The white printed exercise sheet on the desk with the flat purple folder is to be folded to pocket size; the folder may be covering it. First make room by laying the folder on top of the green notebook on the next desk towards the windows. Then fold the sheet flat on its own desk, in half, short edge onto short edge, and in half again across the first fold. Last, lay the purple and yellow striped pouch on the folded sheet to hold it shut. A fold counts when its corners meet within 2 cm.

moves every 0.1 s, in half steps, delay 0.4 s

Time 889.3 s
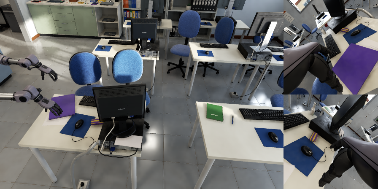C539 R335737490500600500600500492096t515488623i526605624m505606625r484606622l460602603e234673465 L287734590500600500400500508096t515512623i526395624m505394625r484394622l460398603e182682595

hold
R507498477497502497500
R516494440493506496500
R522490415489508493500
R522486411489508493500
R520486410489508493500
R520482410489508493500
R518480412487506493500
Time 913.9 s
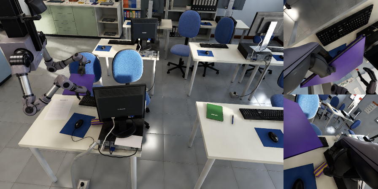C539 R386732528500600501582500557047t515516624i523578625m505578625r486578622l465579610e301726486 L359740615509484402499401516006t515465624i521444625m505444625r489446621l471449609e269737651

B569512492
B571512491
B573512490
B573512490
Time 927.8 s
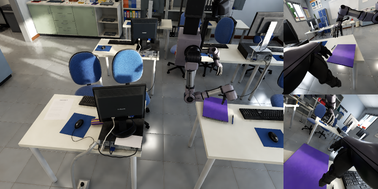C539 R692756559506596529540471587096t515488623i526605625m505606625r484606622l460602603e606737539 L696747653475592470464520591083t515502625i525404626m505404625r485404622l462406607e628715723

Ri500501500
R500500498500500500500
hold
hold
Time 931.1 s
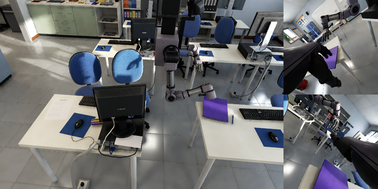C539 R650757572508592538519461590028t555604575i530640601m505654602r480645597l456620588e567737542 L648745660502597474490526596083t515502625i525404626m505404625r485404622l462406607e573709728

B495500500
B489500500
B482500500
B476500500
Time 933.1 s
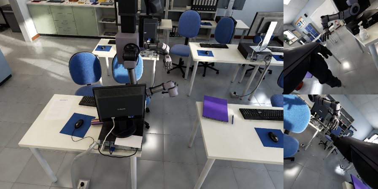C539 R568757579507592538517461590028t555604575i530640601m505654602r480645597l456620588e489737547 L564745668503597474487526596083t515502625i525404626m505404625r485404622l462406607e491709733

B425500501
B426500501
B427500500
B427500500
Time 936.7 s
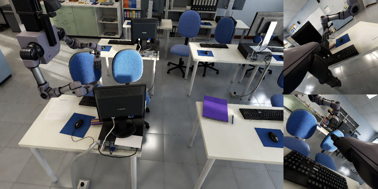C539 R380757572508592538520461590028t555604575i530640601m505654602r480645597l456620588e300737544 L378745660502597474490526596083t515502625i525404626m505404625r485404622l462406607e307709730

B441470492
B443471492
B448473492
B453476493
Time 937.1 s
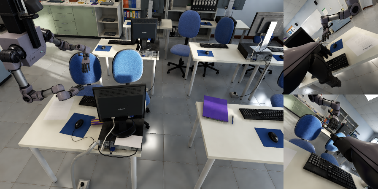C539 R354757560509592538522461589028t555604575i530640601m505654602r480645597l456620588e269737533 L354745649502597474493526596083t515502625i525404626m505404625r485404622l462406607e281709719

B459479495
B466483496
B474487496
B481490497
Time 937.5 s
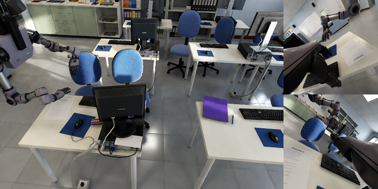C539 R323757548510592538524461589028t555604575i530640601m505654602r480645597l456620588e242737524 L327745636501597474495526596083t515502625i525404626m505404625r485404622l462406607e258709709

B489494498
hold
hold
hold
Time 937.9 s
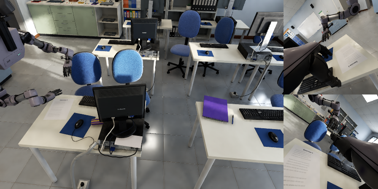C539 R308757542511592538525461588028t555604575i530640601m505654602r480645597l456620588e224737519 L312745630501597474496526597083t515502625i525404626m505404625r485404622l462406607e243709704

hold
hold
hold
L500500500
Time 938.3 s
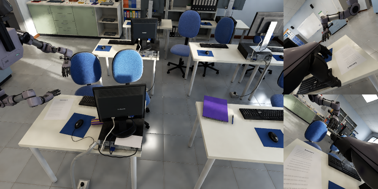C539 R307757542511592538525461588028t555604575i530640601m505654602r480645597l456620588e221737518 L311745630501597474497526597083t515502625i525404626m505404625r485404622l462406607e241709703

hold
hold
hold
R495540495500492500500 L484522498494500501500
R490580490500482500500 L466544496488500499500
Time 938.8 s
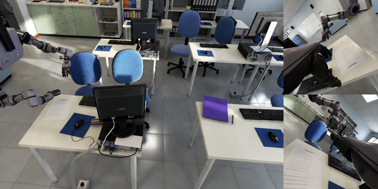C539 R307757541511592538526461588028t555604575i530640601m505654602r480645597l456620588e221737518 L311745630501597474497526597083t515502625i525404626m505404625r485404622l462406607e241709703

R485594486502478500500l500499501 L456554494486498499500
R487592487502478500500l500502497 L458552495484498498500
R489594487500478498500 L461552493484500500500
R488592489500480498500 L462552495485500501500
R489592487500480500500 L460552495485500501500
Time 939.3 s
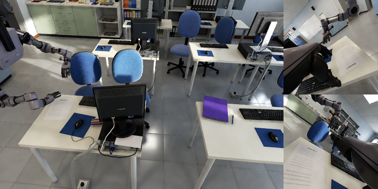C539 R306763541509592538522461589028t555604575i530640601m505654602r480645597l456620588e222737517 L309748629501596471497529596083t515502625i525404626m505404625r485404622l462406607e237709703

R489588487500480500500 L460548495486500499500
R494554492498486500500 L476530497492500500500
hold
L500500500500500500500
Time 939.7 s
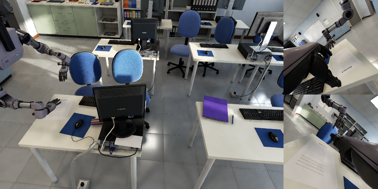C539 R302786538502591541505459591028t555604575i530640601m505654602r480645597l456620589e228736516 L299760627502591459496541591083t515502625i525404626m505404625r485404622l462406607e228711701

hold
hold
R499530504 L501534513485500501500
R498556508 L501570525469500499500
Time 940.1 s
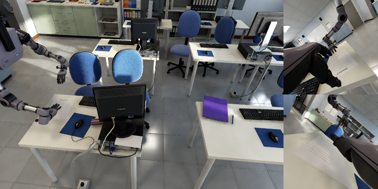C539 R301798536498591541495459591028t555604575i530640601m505653602r480645597l456620589e236735516 L293767626502588453496547588083t515502625i525404626m505404625r485404622l462406607e223713699

R498556510 L501586525461500499500
R499538504500502500500 L501582515463500500500
R502528500 L501584506463500500500
R500522498 L502580502467500499500
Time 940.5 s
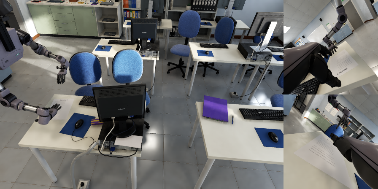C539 R301800536498591540496460591028t555604575i530640601m505653602r480645597l456620589e236734517 L293770627502587450496550586083t515502625i525404626m505404625r485404622l462406607e223714698

R502524500 L501570494471500500500
R500526502 L502560482475500501500
R502526500 L500542465482502500500
R500530500 L500528453487502501500
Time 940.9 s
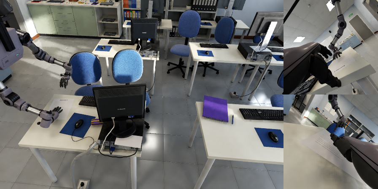C539 R300809538498591541497459591028t555604575i530640601m505653602r480645597l456620589e242733517 L293785630503571430497570571083t515502625i525404626m505404625r485404622l462406607e230725685

R500522500 L501516461496502501500
hold
R494508519498500502500i500499500l500499500
R488508542i500500499l500499500
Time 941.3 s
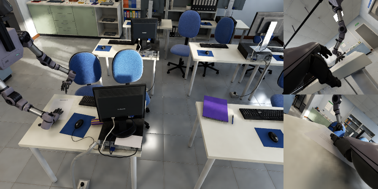C539 R300815538498591541497459591028t555604575i530640601m505653602r480645597l456620589e248730517 L294799625504552415498585552083t515502625i525404626m505404625r485404622l462406607e248731670

R484508562i500500499m500498501l500500499
R480508569i500500498l499502495
R479508573l500500498
R482506570i500499498m500498502l500502495
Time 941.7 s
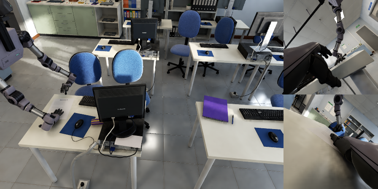C539 R301817539499591542496458590030t555604575i530644597m505654601r480645597l456621587e253728516 L294801620504550413498587550083t515502625i525404626m505404625r485404622l462406607e252732665

R484504570m500497504r500498502l500501498
R484504570l500499502
R486504554t501500500i500501500r500497503l500499502
R490504535m500496505l500498503
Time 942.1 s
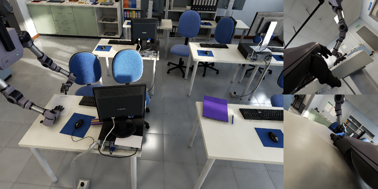C539 R297818552498590543496457590031t555604575i530644595m505655600r480646596l456622585e244733525 L294801620503550414498586550083t515502625i525404626m505404625r485404622l462406607e251732665

R494504515i500501501l500500501 L500484498
Ri500499503m500496506r500497504 L501462496
Ri500498503m500495506 L498446489504500501500
L498438473508498500500
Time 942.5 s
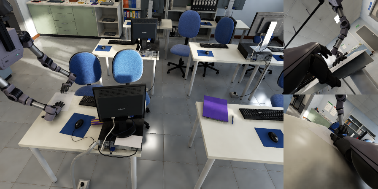C539 R294818566498591542496458590030t555604575i530644594m505655600r480646596l456622585e239734535 L294801620503550414498586550083t515502625i525404626m505404625r485404622l462406607e251732665

Rm500495505r500496504 L500434455510498500500
Ri500499502m500495506 L500438447512500501500
Ri500498502m500494506 L501444441515500499500
Rr500496504 L500448436515500499500
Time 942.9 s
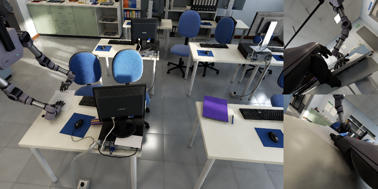C539 R294818568498590543496457590031t556604575i530645595m505655600r480646596l456622585e238734536 L294794619503552414498586552083t515502625i525404626m505404625r485404622l462406607e241732670

Ri500498502m500494506 L501456434514500501500
Rr500496504 L502462427512500501500
R497506497m500494507 L503474425511498498500
Ri500498503r500497505 L503486425511498498500
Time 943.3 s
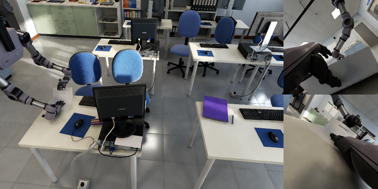C539 R294818568498590543496457590031t556604575i530644596m505654601r480645597l456622586e238734536 L294781609503560420497580560083t515502625i525404626m505404625r485404622l462406607e227731673

L501498424508500500500
L501508422508500502500
Rr500498502 L501518424506500501500
Ri500498501 L500524426504500499500
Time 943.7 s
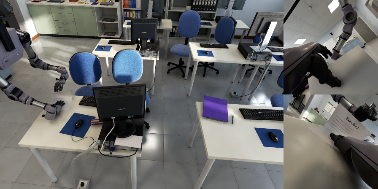C539 R294818568498590543496457590030t556604574i530644596m505654601r480645597l456622586e238734536 L295774594503568427497573568083t515502625i525404626m505404625r485404622l462406607e221734662

L501526434504500499500
Ri500498502r500498502 L500526447
Ri500498502m500494506 L500518465
Rr500498501
